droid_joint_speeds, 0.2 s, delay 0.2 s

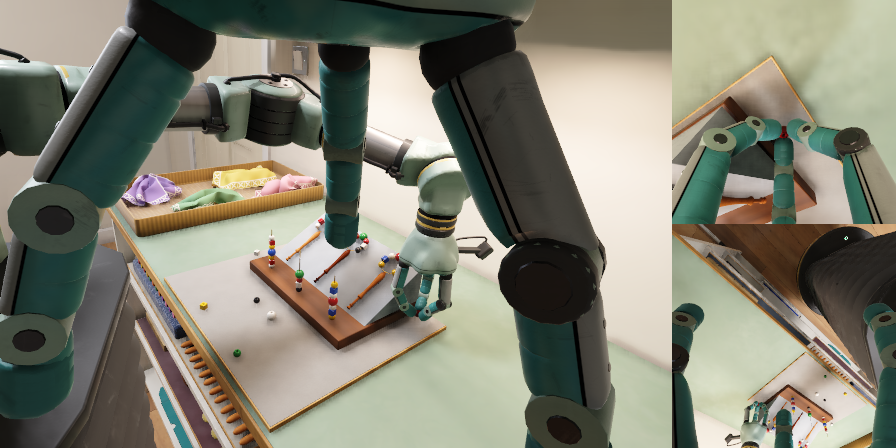R joints 120 42 -78 123 -99 129 97, 330 -171 360, 0 0 -100, -57 82 0, 142, tips 0 -82 147, 71 41 147, -71 41 147. L joints 90 24 -105 64 -111 91 -60, 619 198 54, 0 1 -100, 31 -95 -1, 7, tips 0 12 146, 10 -6 145, -10 -6 146. Torso joints 333. Base. Camera 299 -282 448, 29 87 -41, 95 -29 7

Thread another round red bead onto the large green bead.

[0.00, 0.00, 0.00, 0.00, 0.00, 0.00, 0.00, 0.00, 0.000, 0.000, 0.000, 0.000, 0.000, 0.000, 0.000, 0.000, 0.000, 0.34, 0.16, 0.01, 0.38, 0.03, 0.27, 0.24, 1.00, 0.000, 0.000, 0.000, 0.000, 0.000, 0.000, 0.000, 0.000, 0.000, 0.000, 0.000, 0.000, 0.00]
